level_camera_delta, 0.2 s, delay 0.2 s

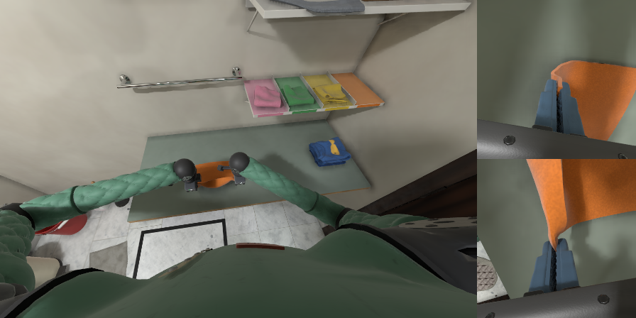R -2 750 400, -3 99 16, -15 -16 98, 3. L -221 751 366, -2 99 16, -14 -16 98, 3. Base. Head -9 54. Camera 1602, 0 82 58, 100 0 0

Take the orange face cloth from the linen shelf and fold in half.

R491487555484500497498 L489487557476500496498 B500500500 E500499
